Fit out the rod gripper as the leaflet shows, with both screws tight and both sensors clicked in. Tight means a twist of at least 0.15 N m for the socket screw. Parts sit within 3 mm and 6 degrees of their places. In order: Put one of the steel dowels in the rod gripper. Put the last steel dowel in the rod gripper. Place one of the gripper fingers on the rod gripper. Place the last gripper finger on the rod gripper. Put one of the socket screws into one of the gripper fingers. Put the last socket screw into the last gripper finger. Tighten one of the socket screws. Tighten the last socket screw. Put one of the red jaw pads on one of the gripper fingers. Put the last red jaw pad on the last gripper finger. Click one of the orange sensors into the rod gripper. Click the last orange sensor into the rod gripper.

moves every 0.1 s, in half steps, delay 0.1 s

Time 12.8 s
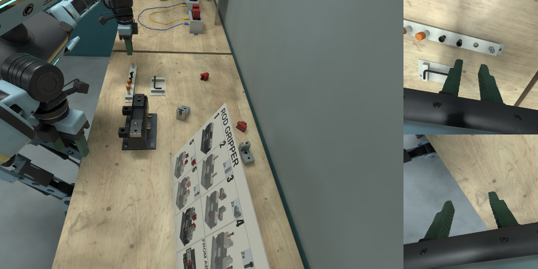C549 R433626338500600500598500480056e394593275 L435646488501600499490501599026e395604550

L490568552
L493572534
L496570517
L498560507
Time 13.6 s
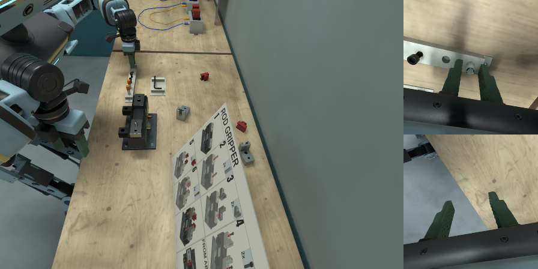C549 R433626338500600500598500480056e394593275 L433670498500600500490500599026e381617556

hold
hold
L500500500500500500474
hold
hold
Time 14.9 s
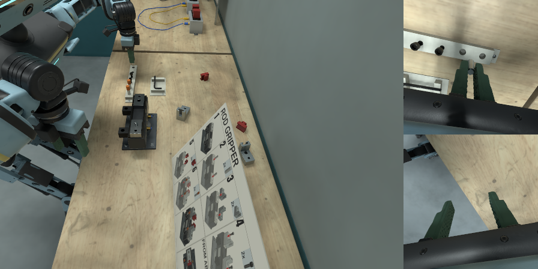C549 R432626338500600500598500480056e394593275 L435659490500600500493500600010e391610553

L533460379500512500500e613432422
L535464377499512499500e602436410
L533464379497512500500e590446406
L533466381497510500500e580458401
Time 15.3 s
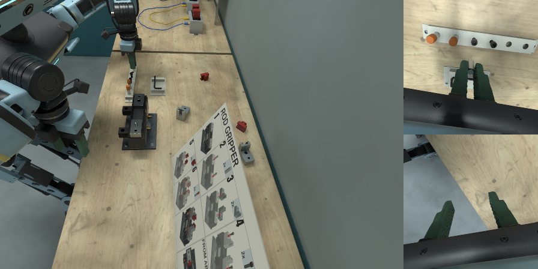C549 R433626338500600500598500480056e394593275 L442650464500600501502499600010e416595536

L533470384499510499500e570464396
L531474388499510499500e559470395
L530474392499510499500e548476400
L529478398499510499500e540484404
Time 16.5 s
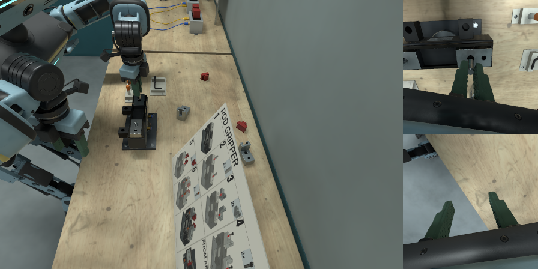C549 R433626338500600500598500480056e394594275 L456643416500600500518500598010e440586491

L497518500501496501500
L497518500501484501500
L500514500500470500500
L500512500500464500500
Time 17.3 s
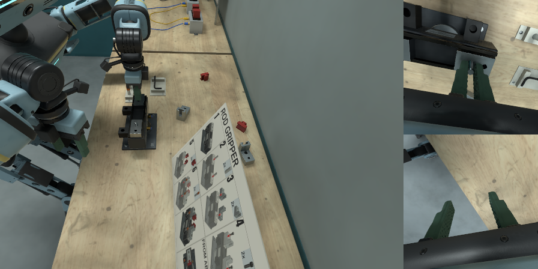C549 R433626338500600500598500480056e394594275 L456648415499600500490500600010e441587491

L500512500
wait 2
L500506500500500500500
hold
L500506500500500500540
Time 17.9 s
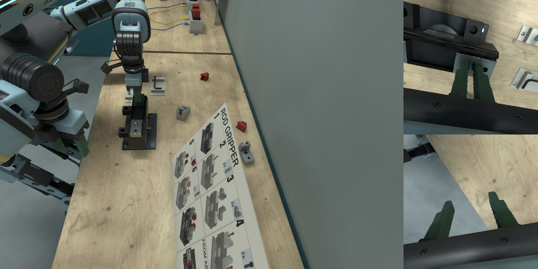C549 R433626338500600500598500480056e394594275 L456650415500600500490500600010e441588491

L500506500500500500540
L501502499500500500536
hold
L500500500
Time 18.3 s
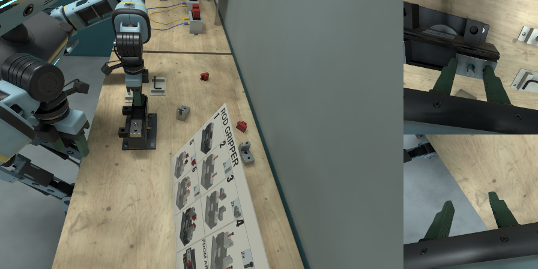C549 R433626338500600500598500480056e394594275 L456651415500600500490500599049e441588491

hold
L500496500
L503480500500496500500e494486500
L510464499497486500500e490478501
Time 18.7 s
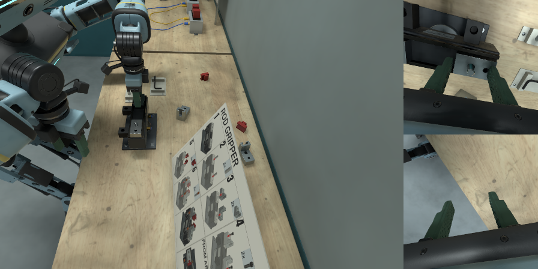C549 R433626338500600500598500480056e394594275 L456650415500600500490500599056e441588491

L534466499494464500500e493484501
L561478499492442500500e497492497
L584490500489428499500
L594496499489420499500
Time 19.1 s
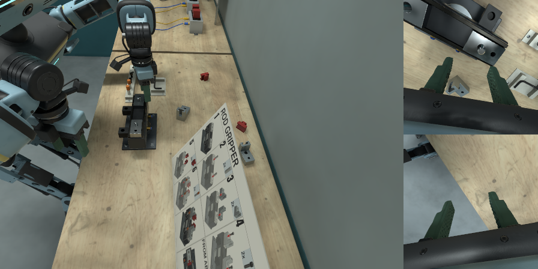C549 R433626338500600500598500480056e394593275 L465644415501600496459504591056e440585491

L598500498487420501500
L601504498486420502500
L599506499486422505500
L596506499484424506500e512514465
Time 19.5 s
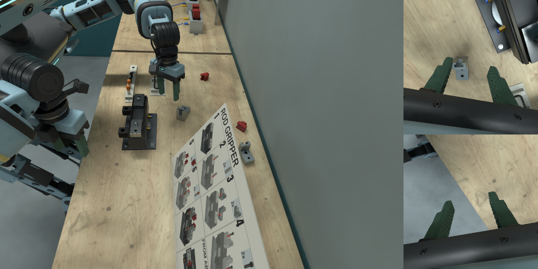C549 R433626338500600500598500480056e394593275 L487644415504599488414510551056e442588487

L591508499485428508500e511516461
L585510499487432506500
L577516498488436508500
L568516498487440509500
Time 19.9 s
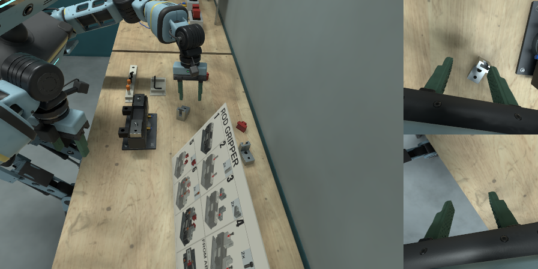C549 R433626338500600500598500480056e394593275 L506646415506598481400506499056e445592479

L551520497488452508500
L534522499493464504500
L516514499496480501500
L504504499
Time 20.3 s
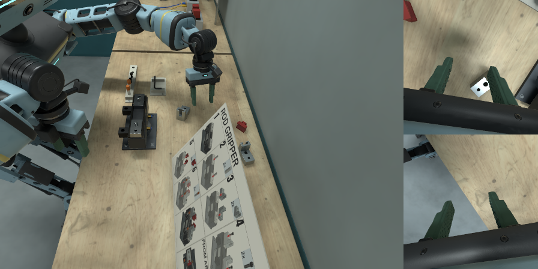C549 R433626338500600500598500480056e394593275 L515650415508597476406500467056e447598471

hold
hold
B502498500
B507494500
B515487500
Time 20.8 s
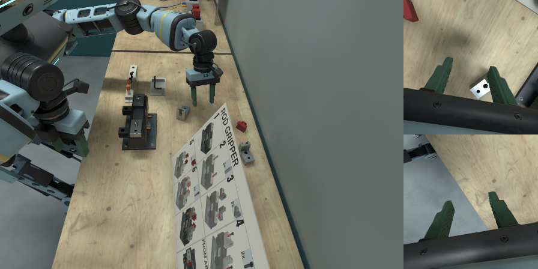C549 R433626338500600500598500480056e394593275 L516650414509597476406500466056e447599471

B523480500
B529475500
B534471500
B538468500
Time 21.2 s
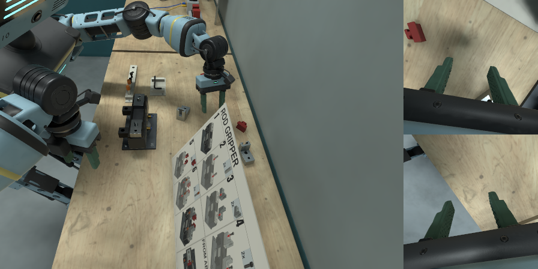C549 R443626329500600500598500480056e403593267 L526650405509597476406500466056e456599463

B540466500
B540465499
B539467499
B536470500
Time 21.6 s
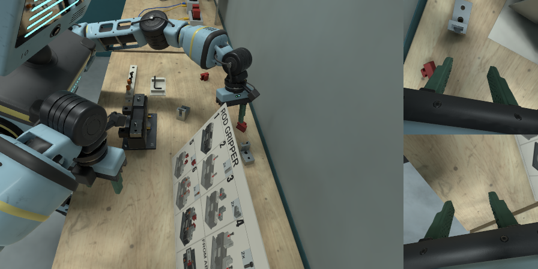C549 R460626313500600500598500480056e419593252 L543650389509597476406500466056e472599448

B531474500
B525478500
B518484500
B510491500
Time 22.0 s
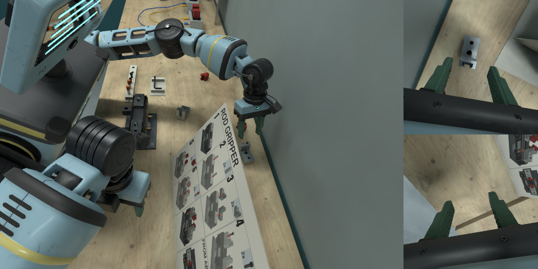C549 R473626302499600500598501480056e433593240 L556651378509597476406500466056e486599436

hold
hold
hold
hold
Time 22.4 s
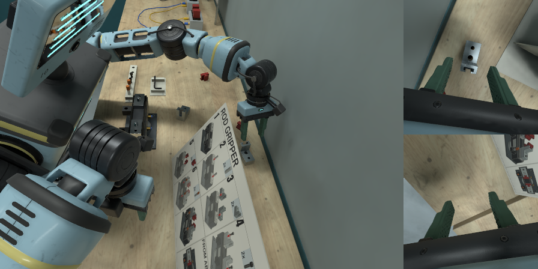C549 R473626301500600500598500480056e435593237 L557650377509597476406500466056e488599433

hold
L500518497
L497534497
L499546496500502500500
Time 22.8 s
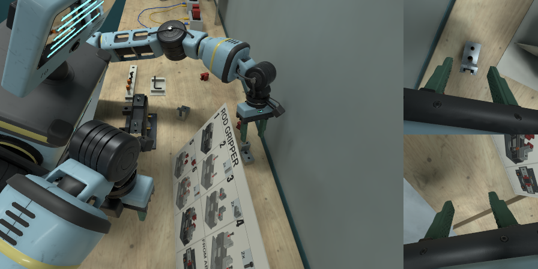C549 R474626300500600500598500480056e435593237 L557653376509597476406500466056e488599434

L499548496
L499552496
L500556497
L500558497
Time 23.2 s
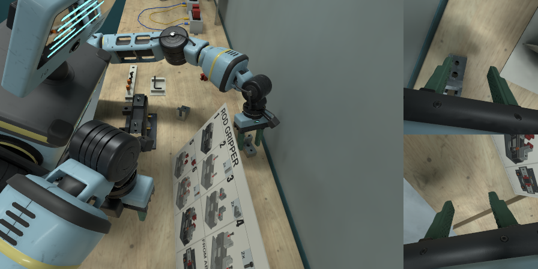C549 R474626300500600500598500480056e435593237 L556664375508597476406500467056e489604434

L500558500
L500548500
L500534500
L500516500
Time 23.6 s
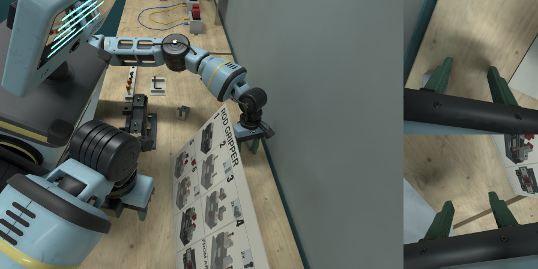C549 R474626300500600500598500480056e435593237 L556675375508597475406500467056e490610434

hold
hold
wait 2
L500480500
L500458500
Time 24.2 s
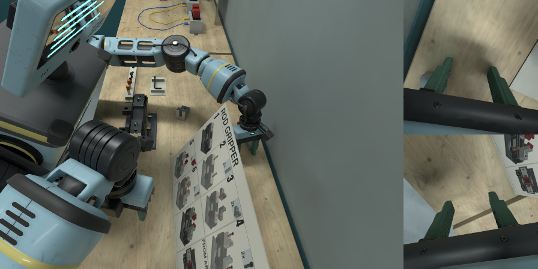C549 R474626300500600500598500480056e435593237 L556676375509597475406500467056e490612434

L500444500
L500444500
L500446500
L499456499
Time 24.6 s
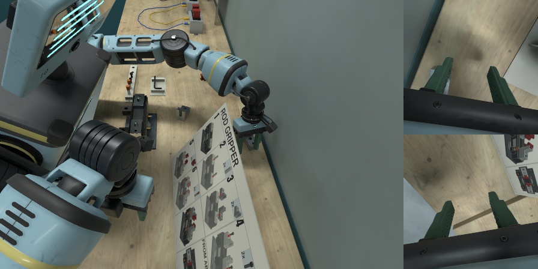C549 R474626300500600500598500480056e435593237 L556665375509597476406500467056e490606434

L499476499
hold
L500500500
hold
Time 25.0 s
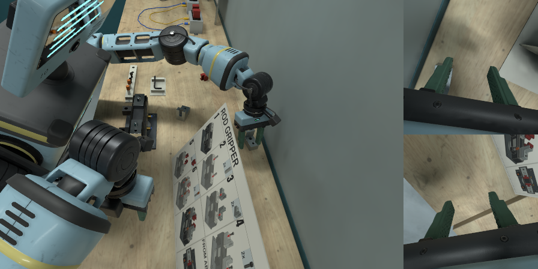C549 R474626300500600500598500480056e435593237 L556660375509597476406500467056e489604434

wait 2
L507498520502500496500
L516498542503500492500
L525496561503500489500
L526496568503500489500e496488544
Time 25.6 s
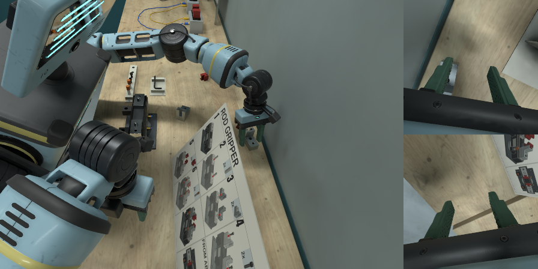C549 R474626300500600500598500480056e435593237 L558659379512597477406503467056e489603438

L524496559503498489500e495488539
L516498542503498492500e494492529
L509498522e495496515
L504500507
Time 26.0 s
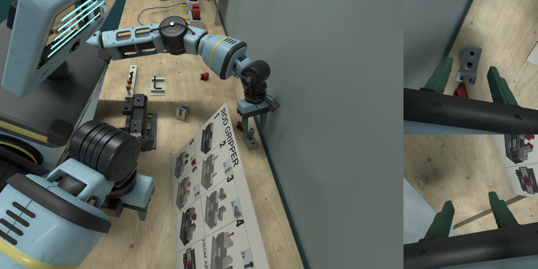C549 R474626301500600500598500480056e435593237 L563659392519596479406511467056e488601446

L501500501
hold
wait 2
L499500501
hold
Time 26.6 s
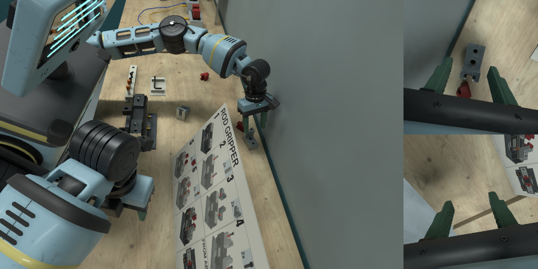C549 R474626300500600500598500480056e435593237 L563658393519596479406512467056e488601446

hold
hold
L500522500
L499544499
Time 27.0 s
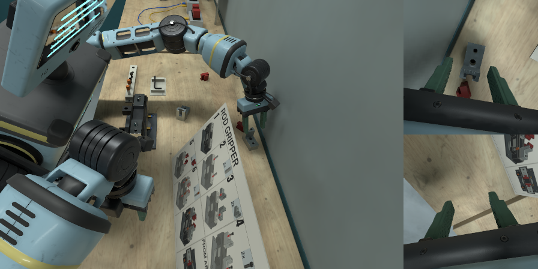C549 R474626300500600500598500480056e435593237 L563658393519596479406512467056e488601446

L500560500
L501562499
L500554500
L500538500
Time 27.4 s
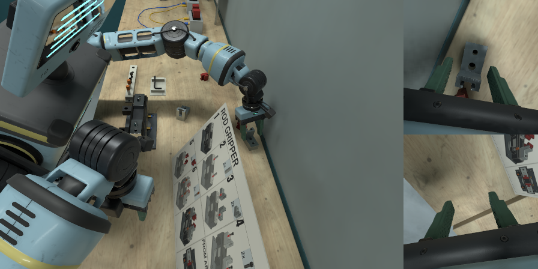C549 R474626300500600500598500480056e435593237 L563670393519596479406512467056e489606447

L500518500
hold
hold
hold
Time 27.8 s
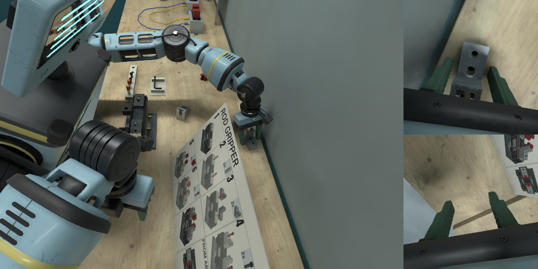C549 R474626300500600500598500480056e435593237 L563675393519596479406512467056e489609447

L500500500500500500460
L500500500500500500460
L500500500500500500460
L500500500500500500490
L501500499501500499490
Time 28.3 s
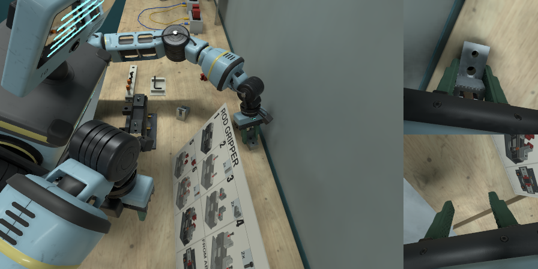C549 R474626300500600500598500480056e435593237 L563675393519596479406512467036e489609447

L500500500501500499490
L494490500500500500490
L484472501
L463452501
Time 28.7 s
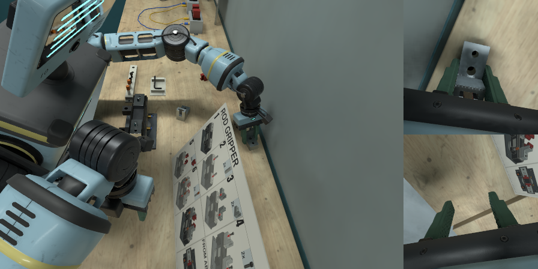C549 R474626300500600500598500480056e435593237 L562674393519596480407512467036e489608447

L436440504e476436554
L416438506
L409436504
L409438504
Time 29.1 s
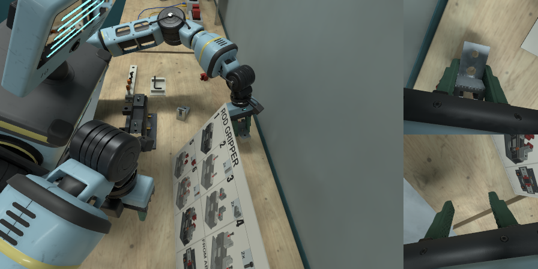C549 R474626300500600500598500480056e435593237 L550663393520596480407512467036e484596457

L409436504
L411436502
L409438498
L408440491e469470531
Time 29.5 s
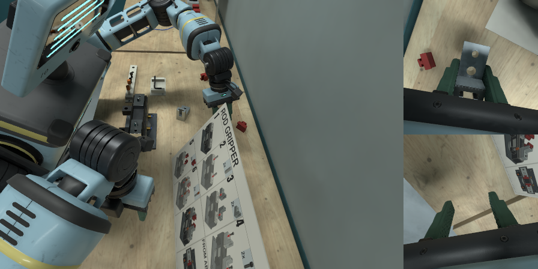C549 R474626300500600500598500480056e435593237 L531649394520596480407512466036e476585468

L409442480498502504500e480486523
L413448463498504507500e494492503
L419456443498506507500e504488478
L430468423498506510500e521498454
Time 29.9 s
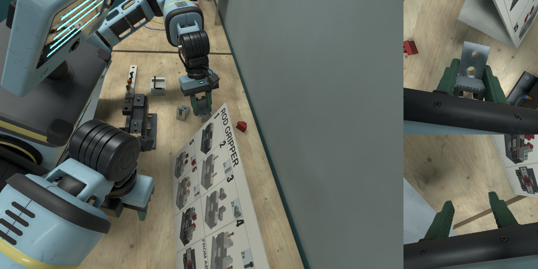C549 R474626301500600500598500480056e435593237 L512637390518596479406510468036e472581472

L445480409498506510500e530502438
L462494405497506508500e529498425
L478502407495506507500e524496422
L489510410497504506500
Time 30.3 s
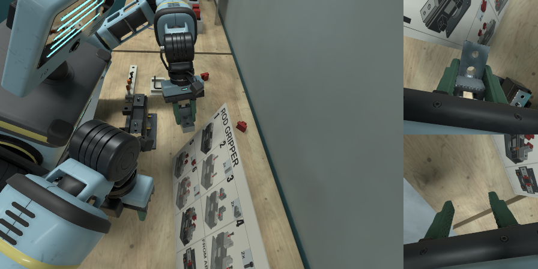C549 R474626300500600500598500480056e435593237 L500633371511597477404504472036e477580460

L497514413498502504500
L504518424499502501500
L506516438
L506512459
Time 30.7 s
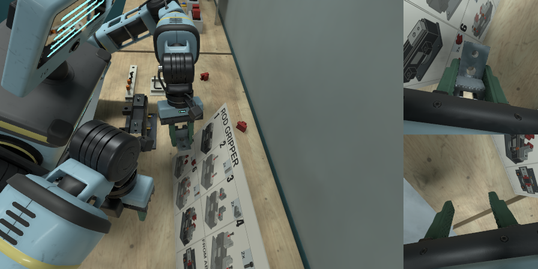C549 R474626300500600500598500480056e435593237 L499636353507597476403500474036e481581443

L504504483499500501500
hold
hold
hold
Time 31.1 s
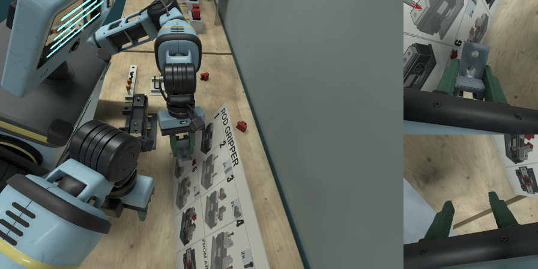C549 R474626300500600500598500480056e435593237 L500638348506597475403500474036e482583438

B498502500
L500500500 B492507500
B484513500
B477519500
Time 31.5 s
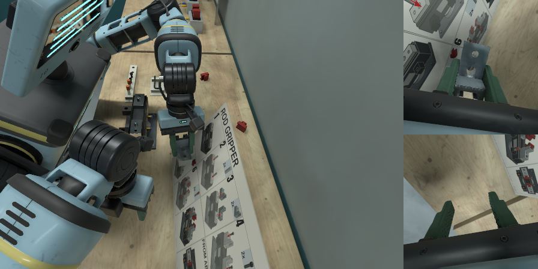C549 R473626301499600500598501480056e434593238 L499638349506597475403499474036e481583439

B471525500
B465530500
B461533500
B460534500
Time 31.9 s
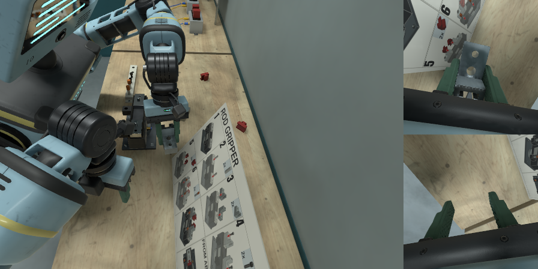C549 R461626312499600500598501480056e422593249 L487638359506597475403499474036e469583449

B460534500
B462532500
B465529500
B470525500
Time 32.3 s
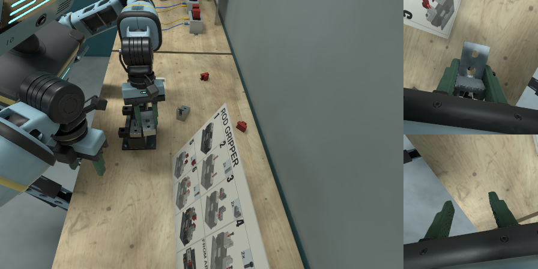C549 R444626328500600500598500480056e405593264 L470638375506597475403500474036e452583465

B476521500
B483515500
B491508500
hold
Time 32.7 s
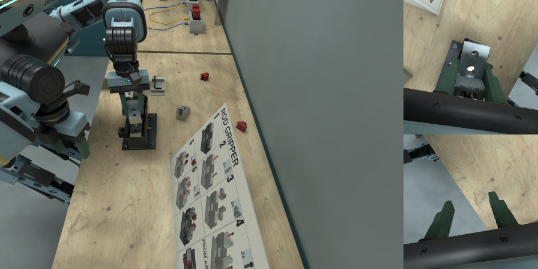C549 R433625338500600500598500480056e395593274 L459637385507597475403500474036e442583474

hold
hold
hold
hold
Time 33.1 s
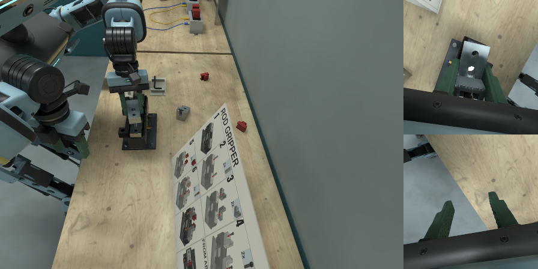C549 R433626337500600500598500480056e394593274 L459638385506597475403500474036e441583475

hold
hold
L502506496
L502514493
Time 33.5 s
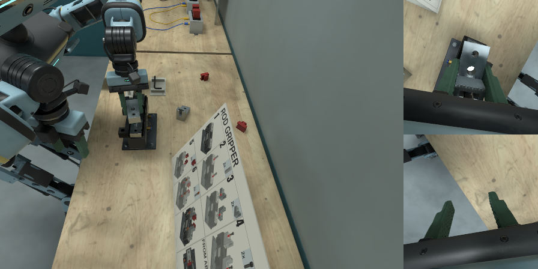C549 R433626338500600500598500480056e394593274 L459638385506597475403500474036e441583475

L502518496
L501516499
L500510500
hold
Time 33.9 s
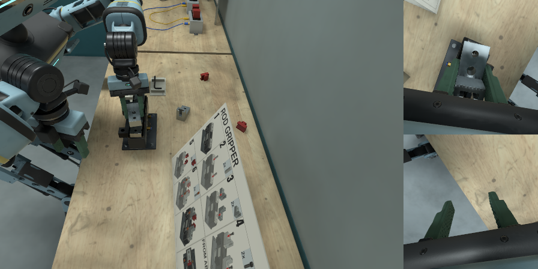C549 R433626338500600500598500480056e394593274 L459641384506597475403500474036e442584474

hold
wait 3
L501498499
hold
L500500500500498500500
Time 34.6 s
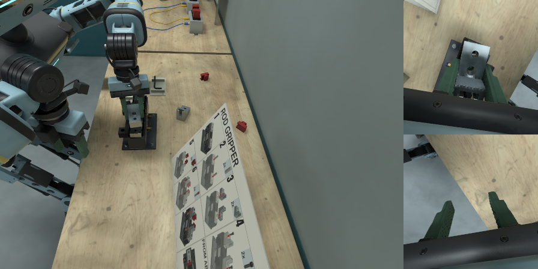C549 R433626338500600500598500480056e394593274 L459641384506597475403500474036e442584474

hold
L500498500
L500500500
L499512501
L497524503500502500500
